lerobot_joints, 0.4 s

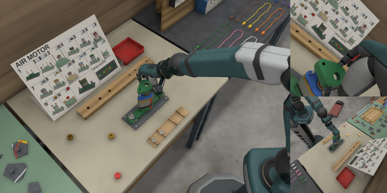R joints 43 17 110 12 4, 488 -372 179, 7 -1 -100, 70 -72 6, 34, tips 17 13 124, 15 79 125, 7 45 63. Torso joints 630. Base. Camera 514 238 964, -2 -58 -82, -100 3 0
{"j1.pos": 42.7, "j2.pos": 17.3, "j3.pos": 110.4, "j4.pos": 11.7, "j5.pos": 3.9, "grip.pos": 35, "thumb_x.pos": 17.3, "thumb_y.pos": 13.0, "thumb_z.pos": 124.5, "index_x.pos": 15.2, "index_y.pos": 78.9, "index_z.pos": 125.1, "middle_x.pos": 6.7, "middle_y.pos": 44.7, "middle_z.pos": 63.1, "t1.pos": 629.7, "forward.pos": 0.0, "left.pos": 0.0, "turn_left.pos": 0.0}

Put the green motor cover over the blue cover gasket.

{"j1.pos": 42.6, "j2.pos": 17.4, "j3.pos": 110.4, "j4.pos": 11.6, "j5.pos": 1.7, "grip.pos": 20, "thumb_x.pos": 18.2, "thumb_y.pos": 40.1, "thumb_z.pos": 119.4, "index_x.pos": 18.1, "index_y.pos": 52.4, "index_z.pos": 119.1, "middle_x.pos": 6.7, "middle_y.pos": 44.2, "middle_z.pos": 63.8, "t1.pos": 629.7, "forward.pos": 0.0, "left.pos": 0.0, "turn_left.pos": 0.0}
